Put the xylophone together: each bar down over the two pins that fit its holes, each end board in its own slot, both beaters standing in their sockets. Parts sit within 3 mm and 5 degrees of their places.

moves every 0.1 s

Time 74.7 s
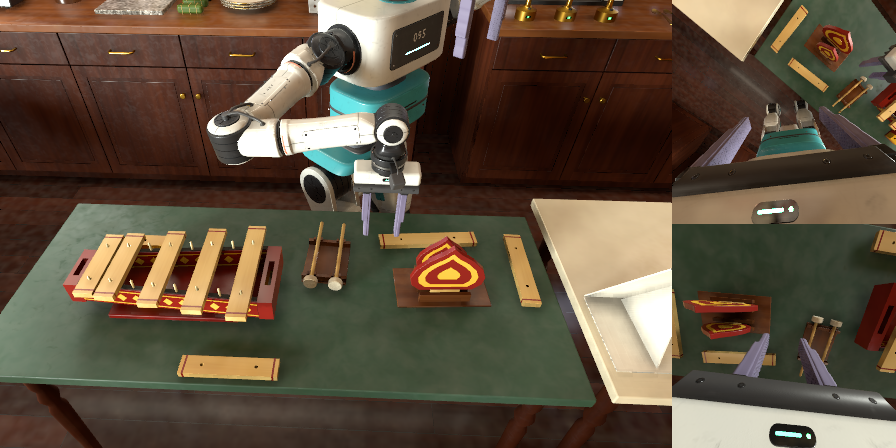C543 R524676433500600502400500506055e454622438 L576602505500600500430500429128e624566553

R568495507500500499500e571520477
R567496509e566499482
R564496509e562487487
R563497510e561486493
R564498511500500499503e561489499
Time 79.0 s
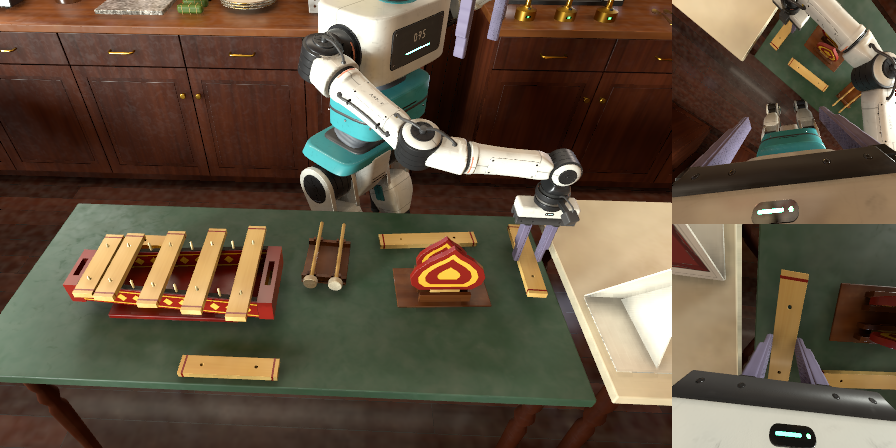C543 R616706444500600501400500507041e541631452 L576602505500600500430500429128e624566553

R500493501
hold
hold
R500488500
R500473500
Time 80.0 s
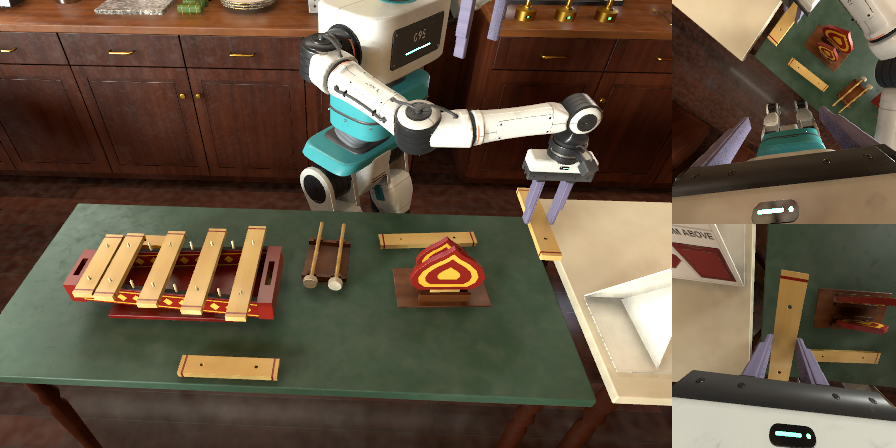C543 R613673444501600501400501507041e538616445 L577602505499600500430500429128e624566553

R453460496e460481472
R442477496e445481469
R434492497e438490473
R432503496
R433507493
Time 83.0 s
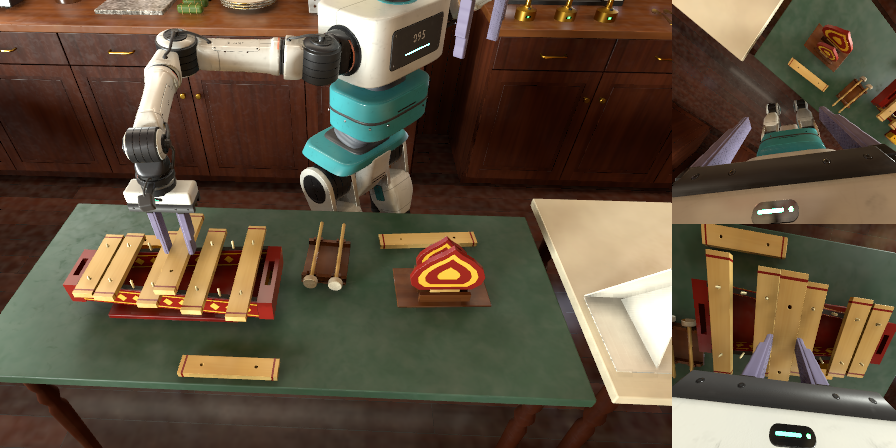C543 R415681424501600502400501505041e413603498 L576602505500600500430500429128e624566553

hold
hold
hold
R501506499
R501512498
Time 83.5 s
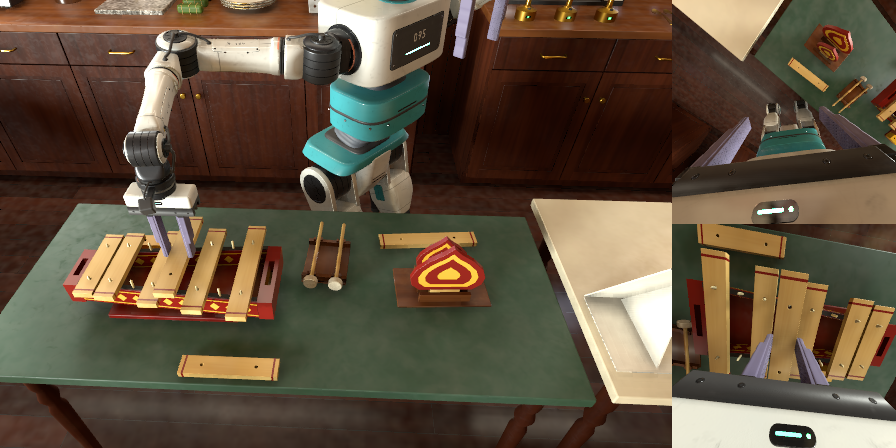C543 R415683423500600501400500504041e413604498 L576602505500600500430500429128e624566553

R500514498
R500513500
R500512500
R500510500
R500505499
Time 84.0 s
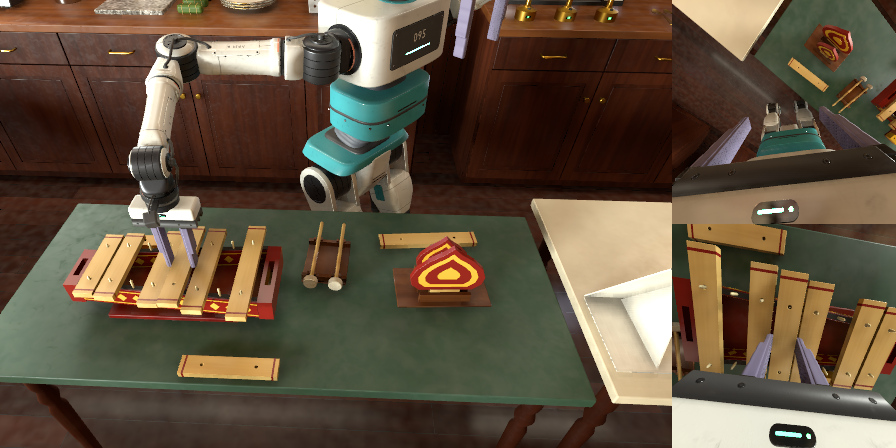C543 R415691423500600501400500504041e413605496 L576602505500600500430500429128e624566553

hold
R500500500
hold
R500500500500499500514
R500500500500499500510
hold
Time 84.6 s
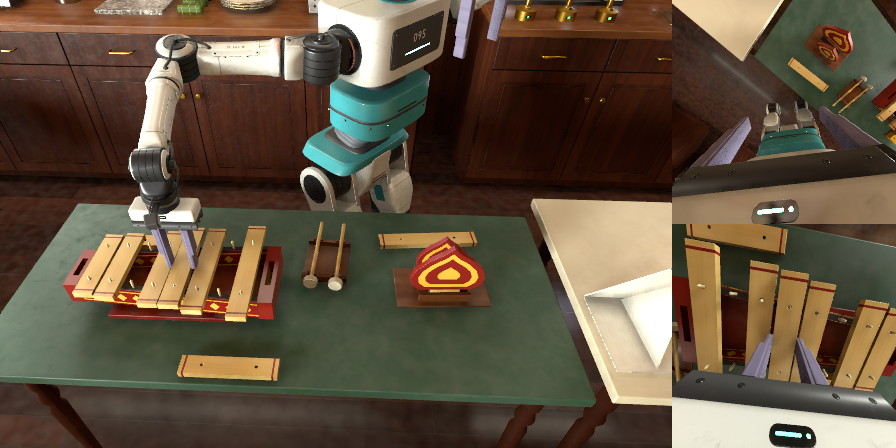C543 R414692423500600501400500504049e413605496 L576602505500600500430500429128e624566553

hold
hold
hold
R500498500
R500488501
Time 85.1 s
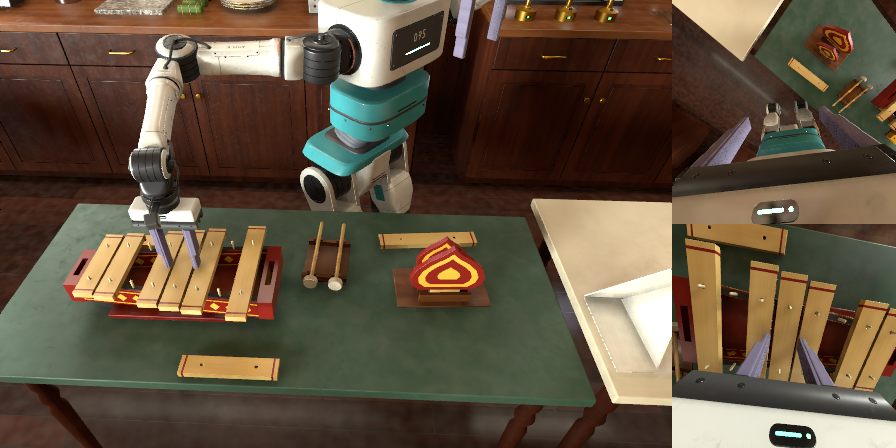C543 R415691423500600501400500504051e413605496 L576602505500600500430500429128e624566553

R501478501e500496504
R501472500e500495503
R502472498500498500500e500495501
R505480493500493500500
R508490487500488500504
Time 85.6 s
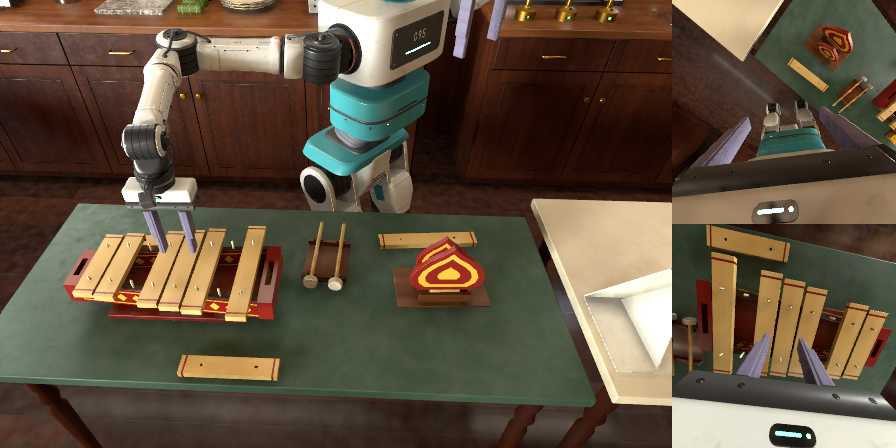C543 R415679422500600501400500501051e413602497 L576602505500600500430500429128e624565553

R512498480500482500500
R514503476500478500500
R516505474500476500500
R516505474500476500500e507505471
R516505474500476500500e507508474
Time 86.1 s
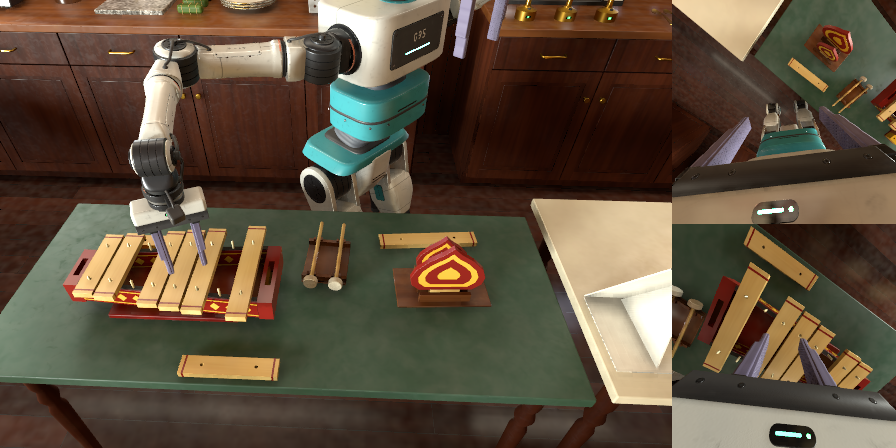C543 R424679409500600501409500459055e416603484 L577602505500600500430500429128e624566553

R516505475500476500500
R515505474500477500500
R513506473500477500500
R513505472499476500500
R513505472499476500504
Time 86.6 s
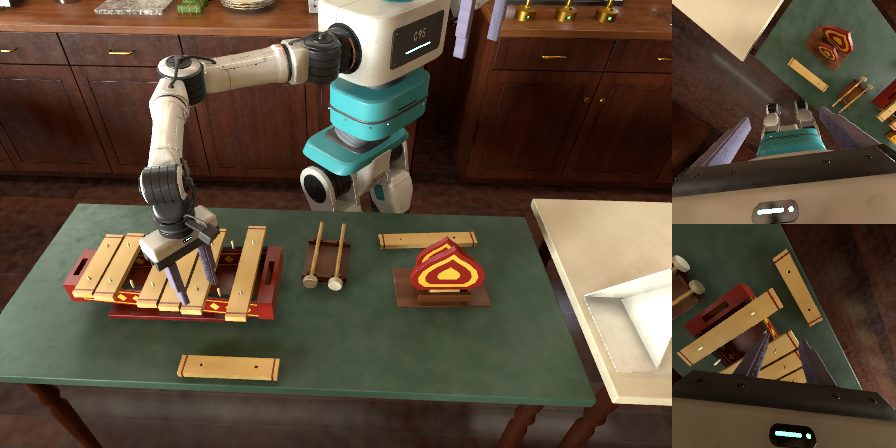C543 R432682395499600501436501423055e422606469 L577602505500600500430500429128e625565553

R514504473499476500500
R515504473499476500500
R516505473499476501500
R516506474500476501500
R514509477500479500500
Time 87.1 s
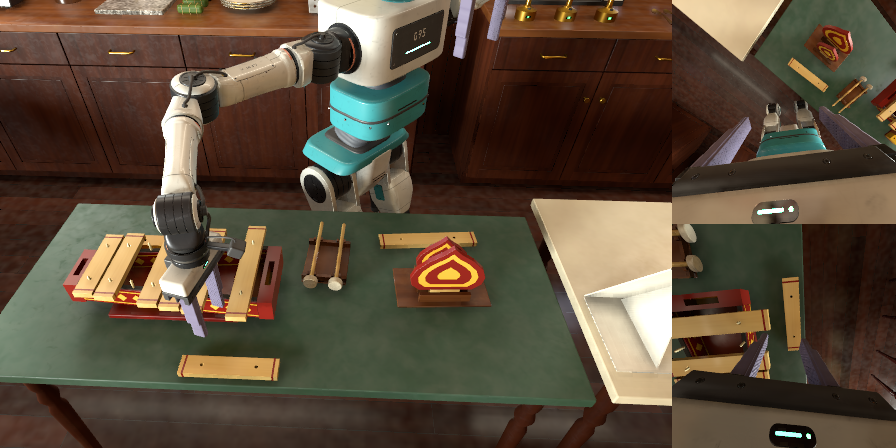C543 R440685380499600501477500403059e432608454 L576602505500600500430500429128e624565553

R511513481499482500500
R505518487499488500500
R502519493499494500503
R500512497
hold
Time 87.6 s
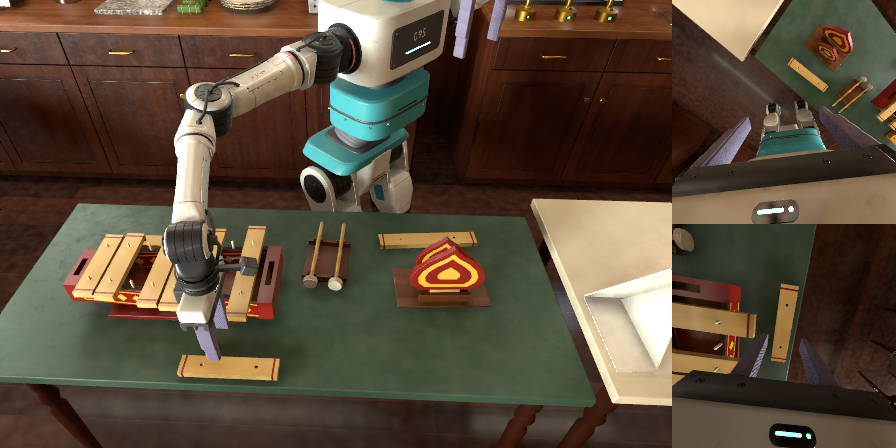C543 R444693374499600500496500400059e439610448 L576602505500600500430500429128e624565553

hold
R500500500500500500503
R500500500500500500496
hold
hold
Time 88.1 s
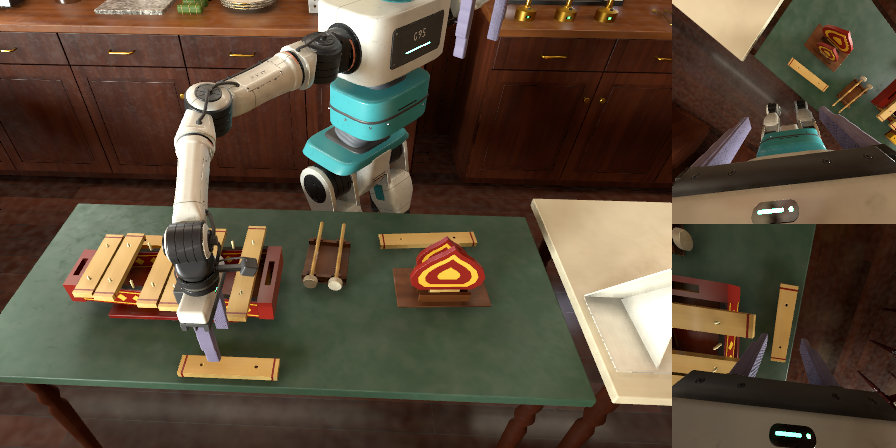C543 R443693374499600500496500400058e438610448 L576602505500600500430500429128e624565553

hold
R503508500
R505518501
R504530501
R502537500
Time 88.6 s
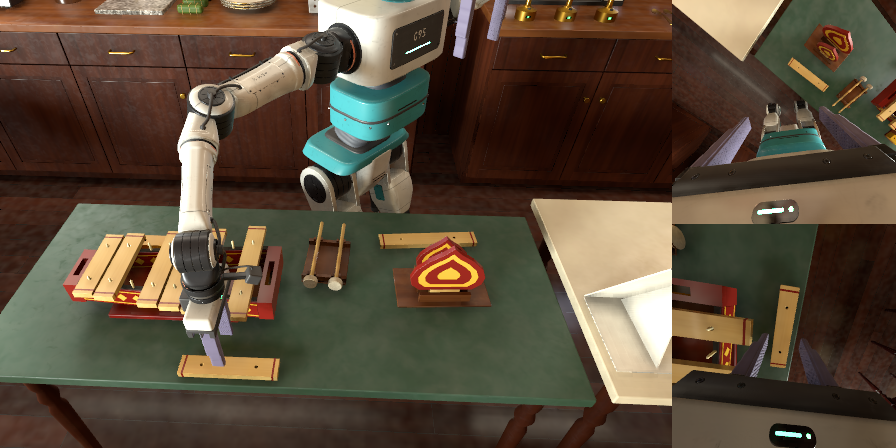C543 R445700375499600500496500400058e440611446 L576602505500600500430500429128e624565553

R501536499500501500500
R500531499
R500524499
R500517499
R500508499
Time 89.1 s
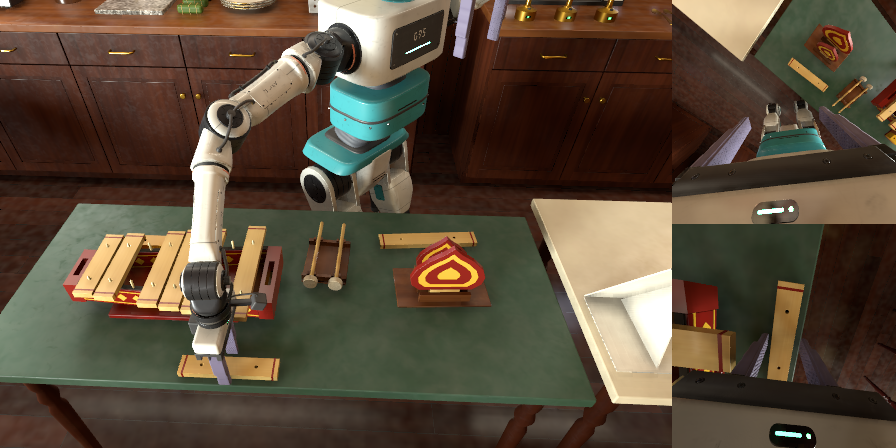C543 R445716374499600500495500400058e447616442 L576602505500600500430500429128e624565553

hold
R500500500
R500500500500500501460
R500500500500500501460
R500500500500500500460
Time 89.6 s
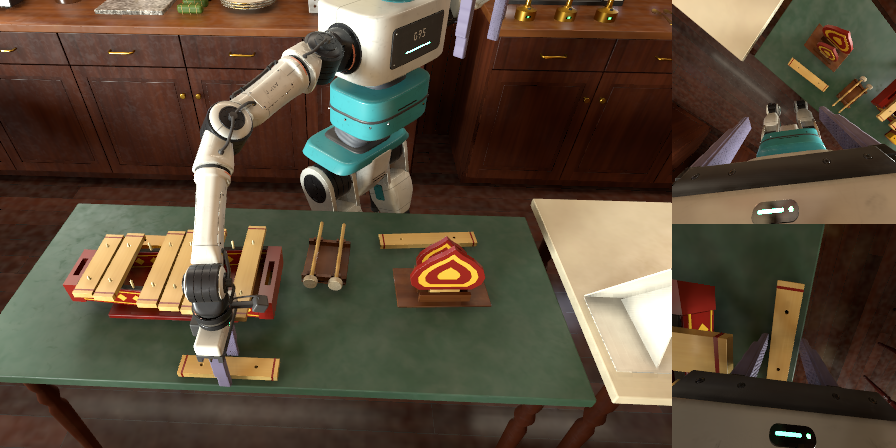C543 R445717374498600500495500400058e447616442 L576602505500600500430500429128e624565553

hold
hold
R500500500500500500460
R500498500500500500490
R500488500500500500490
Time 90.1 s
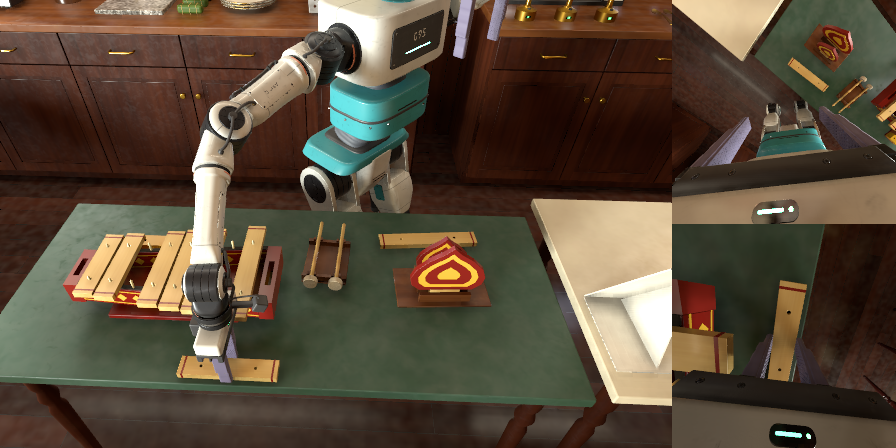C543 R445716374498600500495500400041e447616442 L576602505500600500430500429128e624565553

R500476499500500500490
R500464498
R501456498
R502461500
R502472502
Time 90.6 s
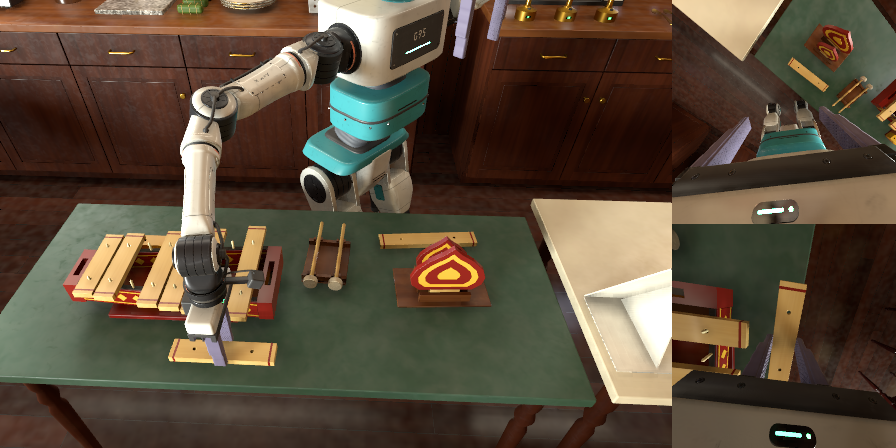C543 R445698374498600500495500400041e440611446 L576602505500600500430500429128e624565553

R501486502
hold
R501500500
hold
hold
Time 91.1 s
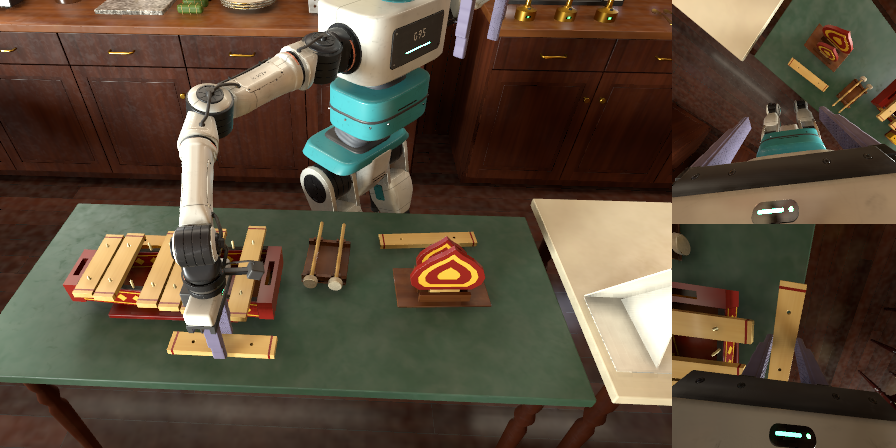C543 R446694374498600500495500400041e439610447 L576602505500600500430500429128e624565553

hold
hold
R501500500
hold
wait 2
R498489502
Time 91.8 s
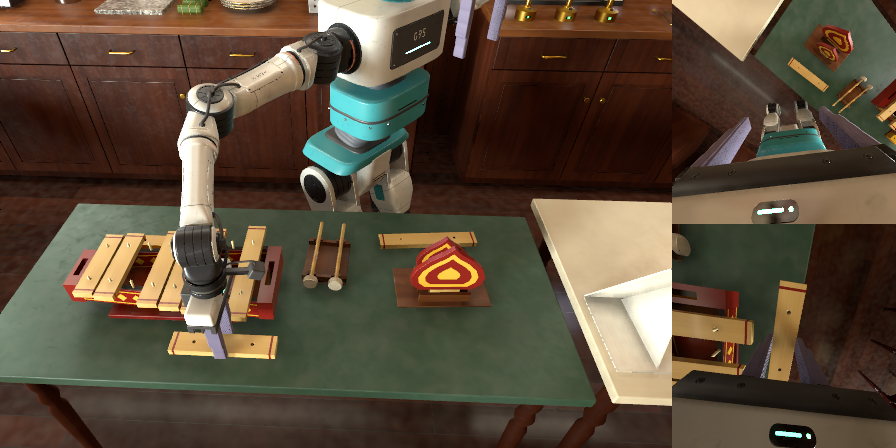C543 R446694374498600500495500400041e439610447 L576602505500600500430500429128e624565553

R495477505500502500500
R487469512500509499500e485498514
R480468518501515499500e480499519
R475476523501519500500e478499523
R473486525500522500500e478498525
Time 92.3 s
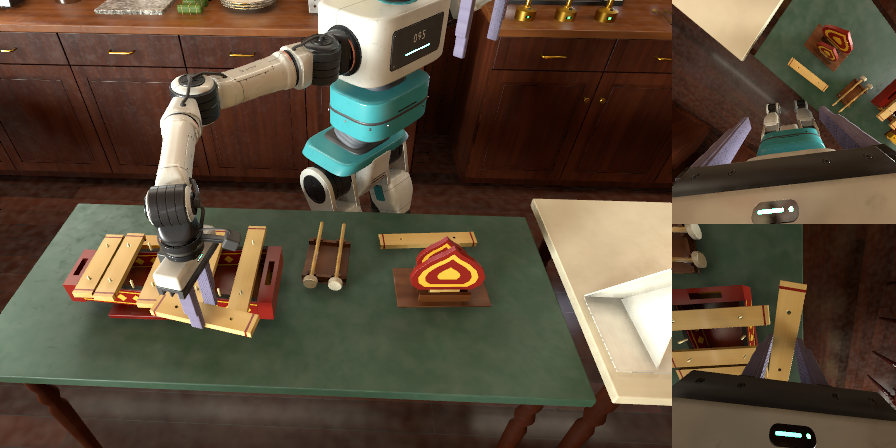C543 R436680383499600500471500404041e431609456 L576602505500600500430500429128e624566553

R472494526500523500500e481497525
R473498526501523500500e483499526
R474499525501524500500
R474499524500524500500
R472498525500523500500
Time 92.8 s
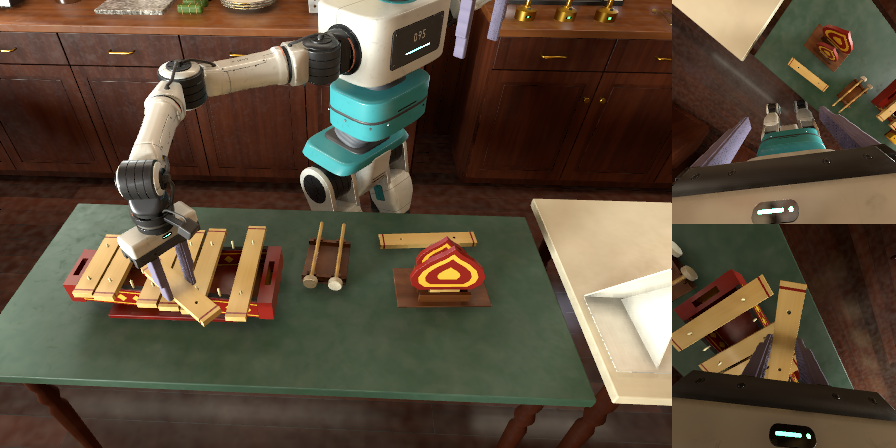C543 R421678396499600501432500427041e421608470 L576602505500600500430500429128e624566553

R472497527500523500500
R472497527500523500500e489501525
R472496526500523500500
R473496525501523499500
R472496526501524500500
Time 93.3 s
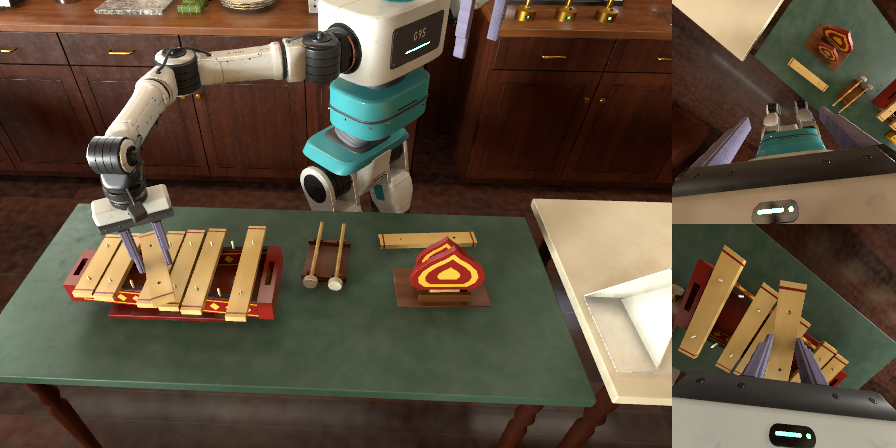C543 R407677409500600501409500459041e416607484 L576602505500600500430500429128e624565553

R472496527500524500500
R472498527500523500500
R474503523500520500500e497502519
R478510519500517501500e497506513
R486515512501511501500
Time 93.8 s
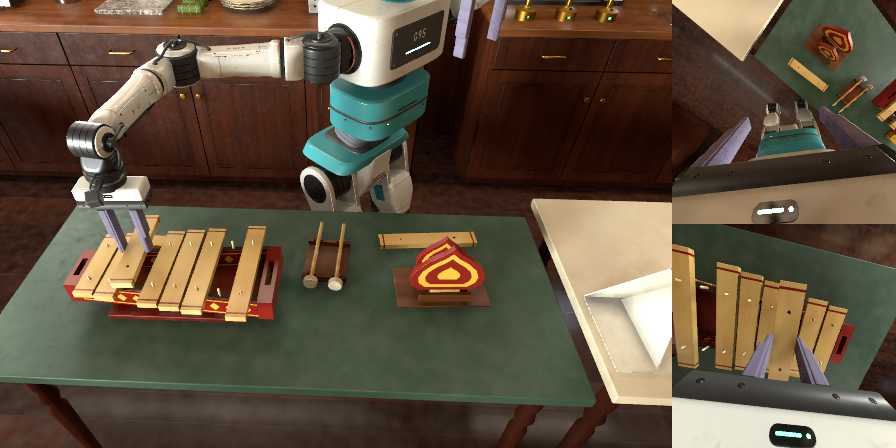C543 R392679423500600501400500501041e413607495 L576602505500600500430500429128e624565553

R493516506500506500500
R498511502500502500500
hold
hold
hold
hold
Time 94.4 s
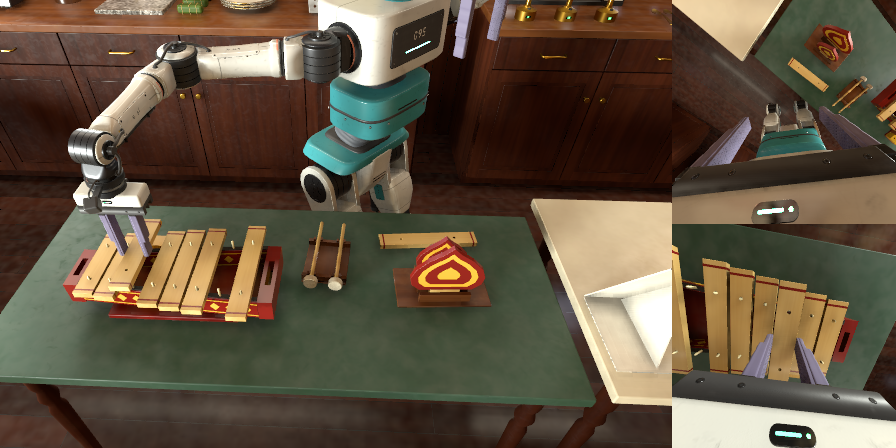C543 R391683424500600502400500504041e413608495 L576602505500600500430500429128e625565553

R500507501
R499514501
R499515501
R499513500499500500500
R499512500
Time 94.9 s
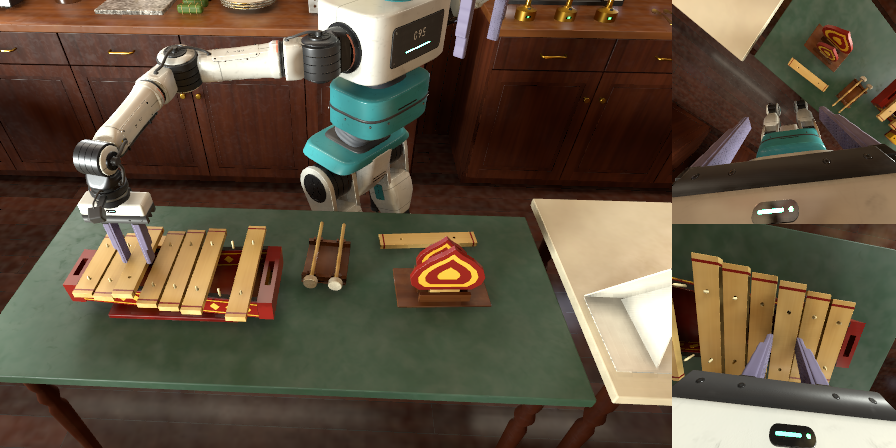C543 R390689424500600501400500504041e413610495 L576602505500600500430500429128e625565553

R499511501
R500507500
hold
hold
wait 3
R499499500
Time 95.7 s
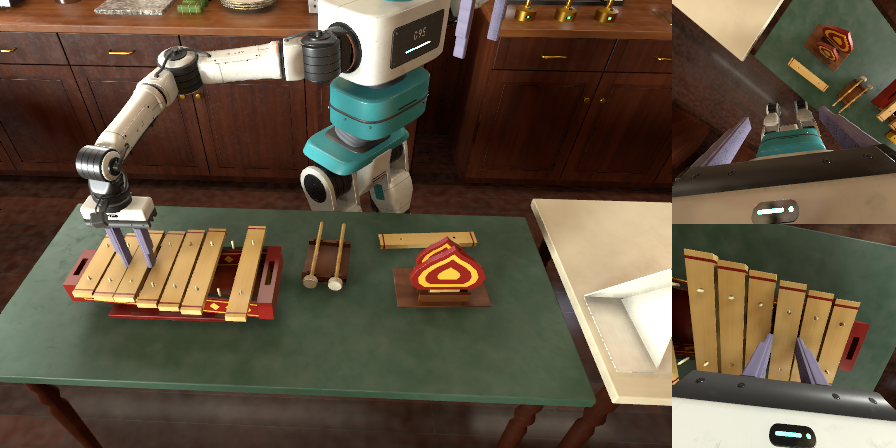C543 R390692424500600501400500504041e413611495 L576602505500600500430500429128e625565553

hold
hold
R500500500500500500514
R500500500500500500510
hold
hold
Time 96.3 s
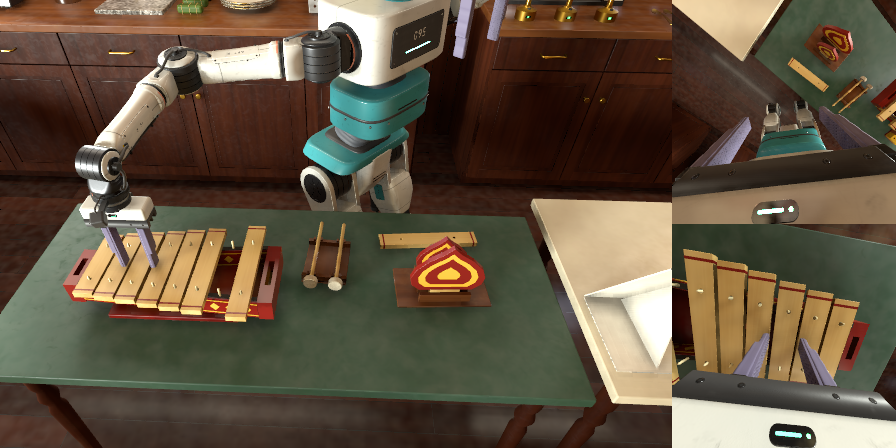C543 R390692424500600501400500504055e413611495 L576602505500600500430500429128e625565553

hold
hold
R500498500
R500489500
R500479499e499494500
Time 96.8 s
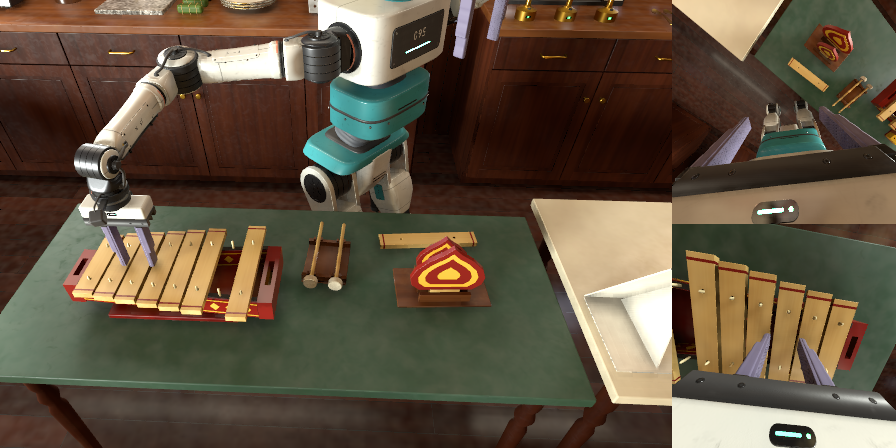C543 R390690424500600501400500504051e413610495 L576602505500600500430500429128e625565553

R500473500e500492502
R503472500500499500500e499492502
R516480496500496500500
R532490491500493500504
R547497487501489500500
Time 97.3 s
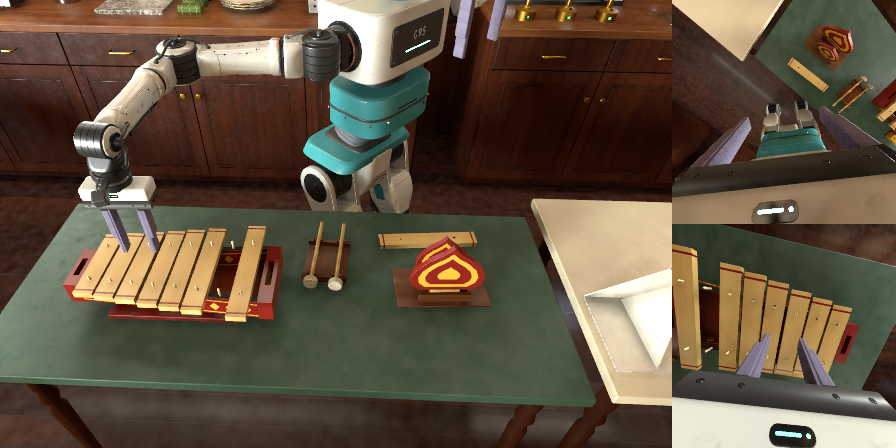C543 R397678422500600500400500498051e413606496 L576602505500600500430500429128e625565553

R556502485501487500500e501501490
R561505486500485499500e502503489
R563505489500484499500e502502487
R562506493500484500500e503502485
R561507496500484499500
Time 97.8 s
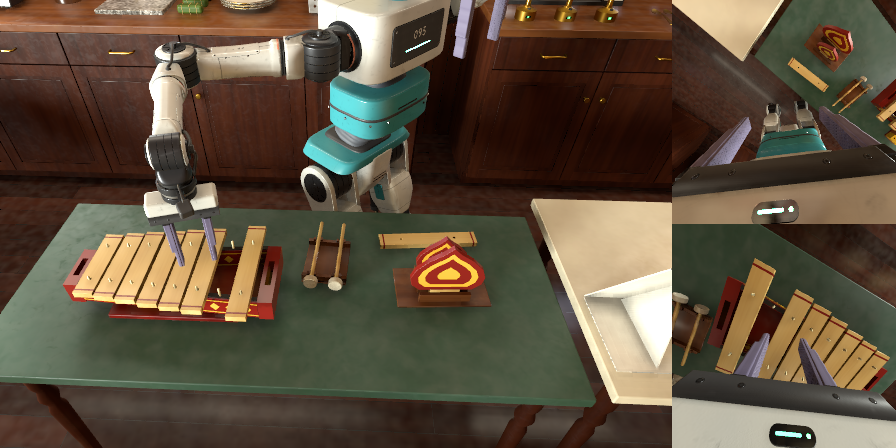C543 R430680416499600501404499470055e414607489 L576602505500600500430500429128e625565553

R559505500500484499500
R558502503500484499500
R560504504500484499500e507503477
R562507505501484499505e510504471
R564508508501483500500e512502468
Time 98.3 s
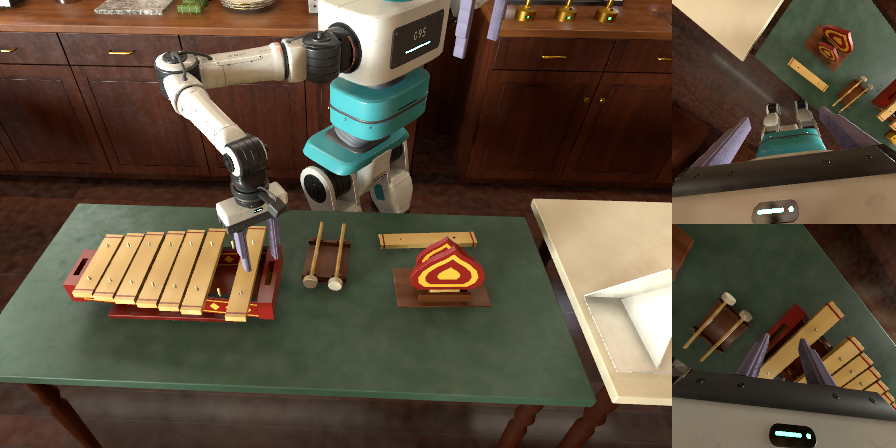C543 R463683417499600501418500443055e418607477 L576602505500600500430500429128e625565553

R564507512500483499500e516502466
R563507514500483499500e519502465
R560507515500483499500e523502463
R559508517500483499500e527503462
R559507520500483499500
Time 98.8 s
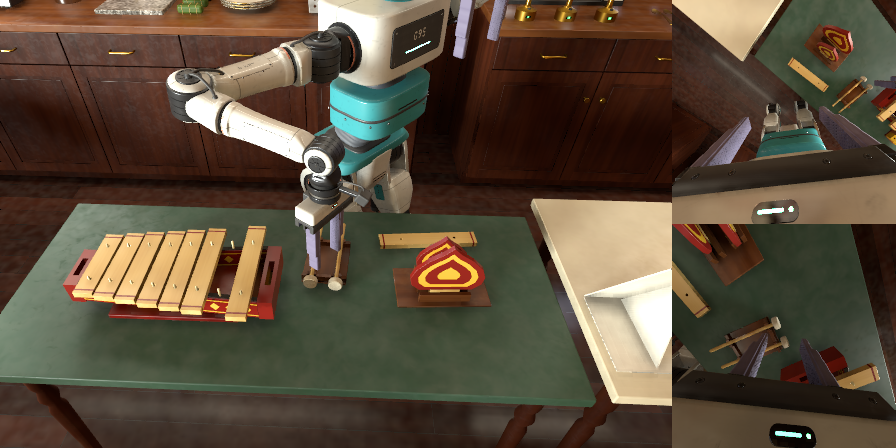C543 R497687426499600500441500419060e430608457 L576602505500600500430500429128e625565553

R558506523500483499500
R556505526500484500500
R553505528500484500500
R551505530501484499504e546504470
R550504533501484499500e552502473
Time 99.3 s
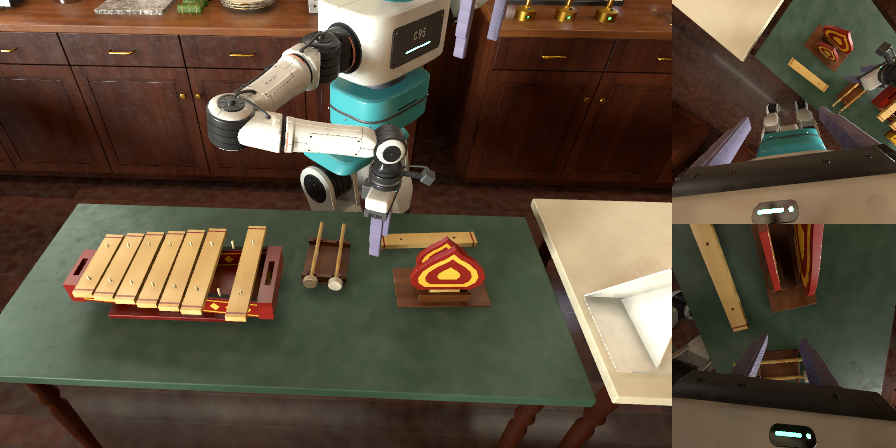C543 R527691441498600500469500405060e453611438 L576602505500600500430500429128e625565553

R551503536500484499500
R550505539500485499500
R548509541500485499500
R542514540501486499500
R534517536501489499500
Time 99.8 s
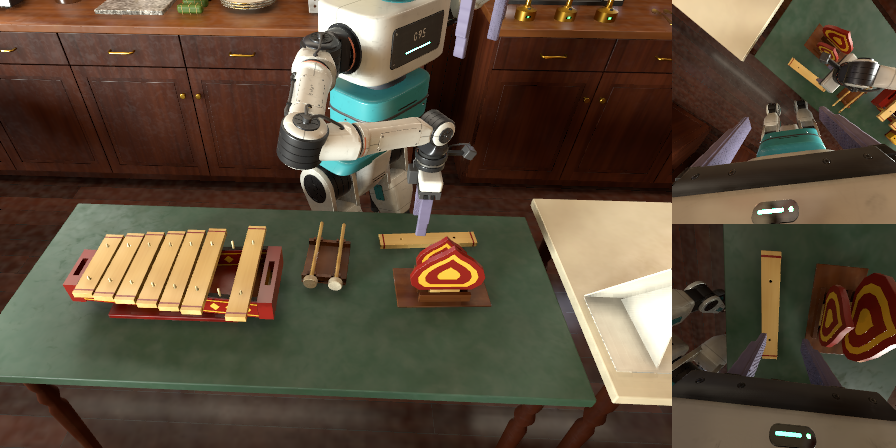C543 R553695462498600500497500400064e487615429 L577602505500600500430500429128e624565553

R522519524500493499500
R511518512500496499503
R503511504
hold
hold
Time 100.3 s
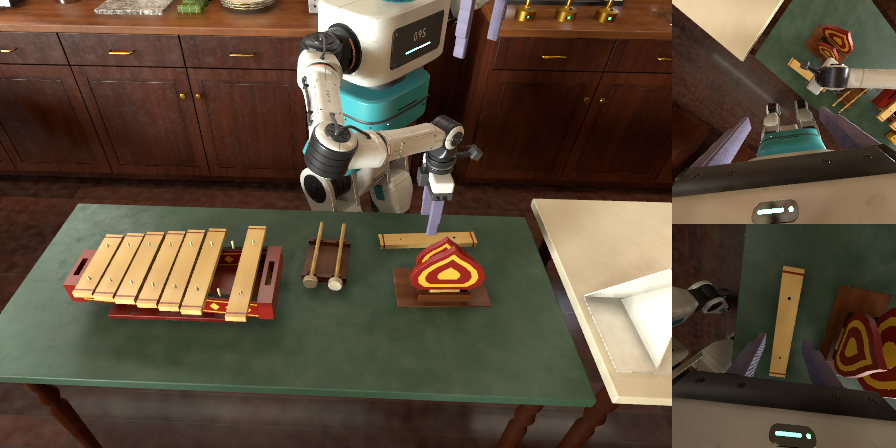C543 R559702469499600500504500400067e497620430 L576602505500600500430500429128e624565553

R501500500500500500496
hold
hold
R499500499500500500506
hold
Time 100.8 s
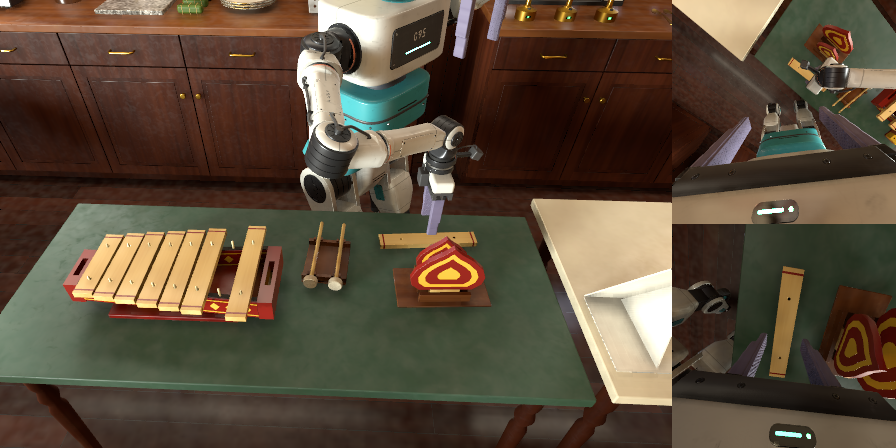C543 R559702469499600500504500400063e497620430 L576602505500600500430500429128e624565553

R500500500
hold
hold
R500509500
R501519500
R501527501
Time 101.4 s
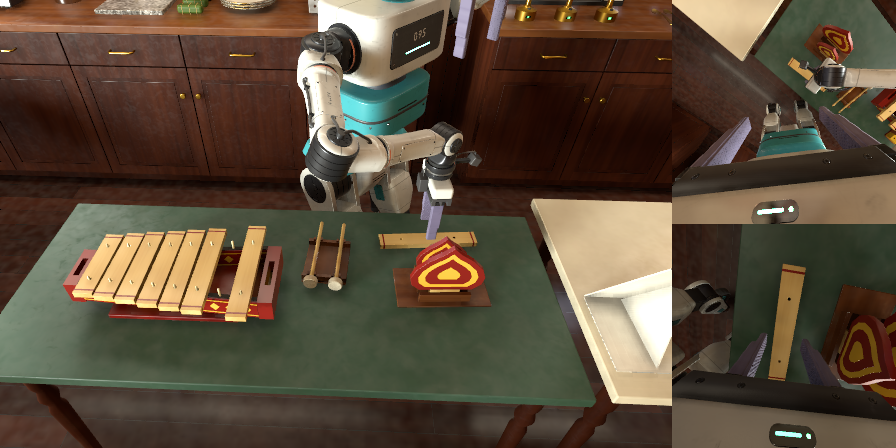C543 R559706469498600500504500400063e497622430 L576602505500600500430500429128e624565553

R502530502
R501525501e504510503
R500516500e502505502
R500508500e500503501
Re500501500
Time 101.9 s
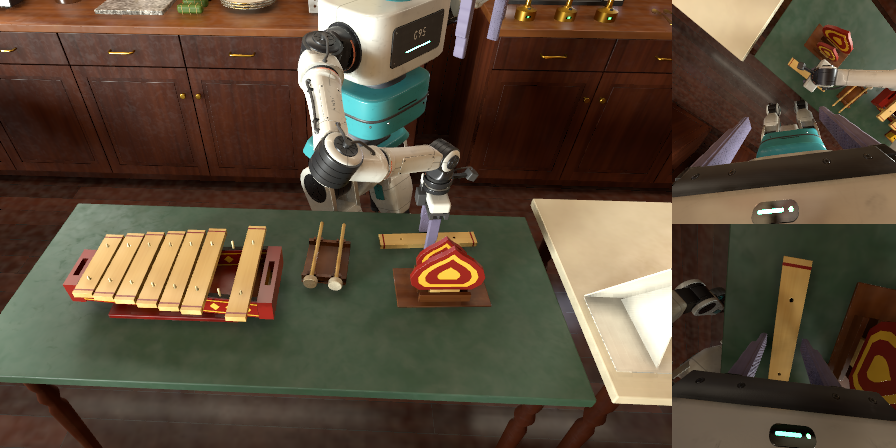C543 R560717470498600500504500400063e499627431 L576602505500600500430500429128e625565553

hold
R500499500500500500460
R499500500500500500460
R499500500500500500460
R500500500500500500460
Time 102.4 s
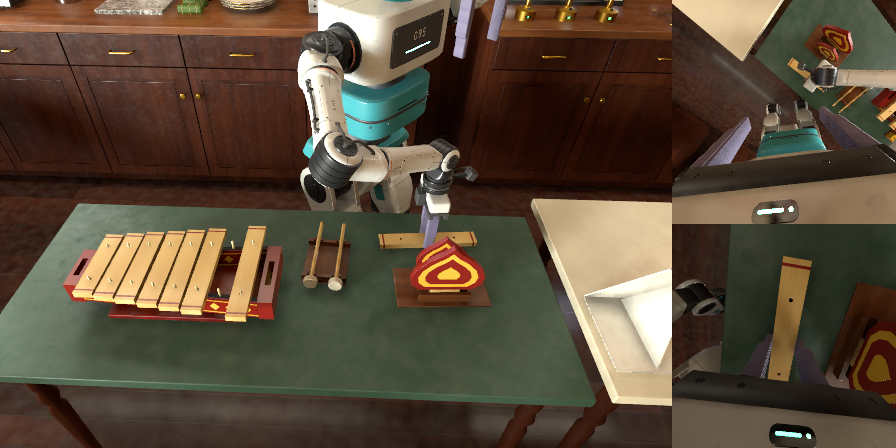C543 R560717470499600500504500400041e499627431 L576602505500600500430500429128e625565553

R500500500500500500490
R500500500500500500490
R500499500500500500490
R500493501
R500485501
R500478500
R500474499
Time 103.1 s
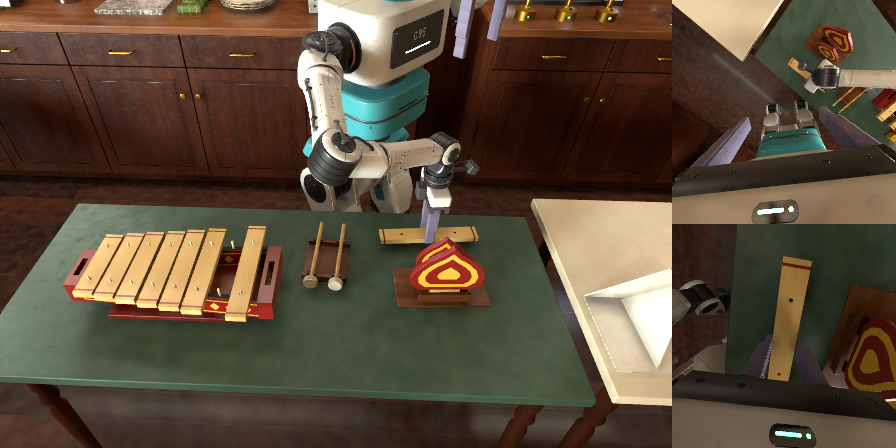C543 R560713470499600500504500400041e498624430 L576602505500600500430500429128e625565553

R499478499
R499484500
R499492501
hold
hold
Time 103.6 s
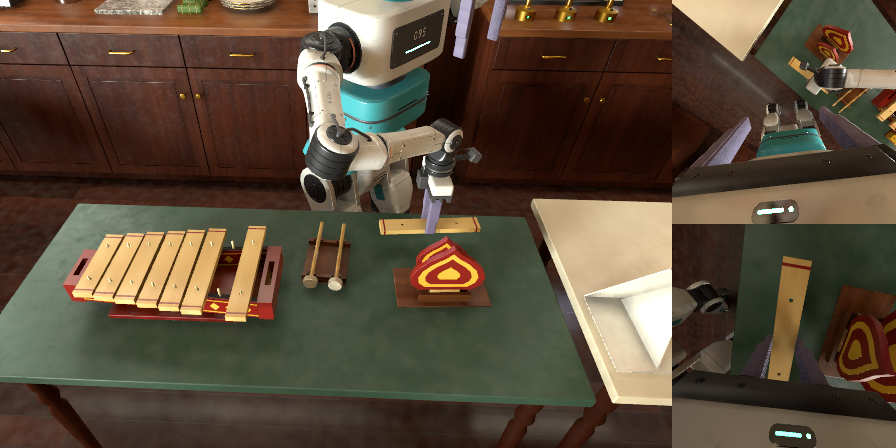C543 R559704470499600500504500400041e497621430 L576602505500600500430500429128e625565553

R497490496500499500500
R492480490500496500500
R479477480500491500500
R466479470500487500500
R458484464500484500500e440484505
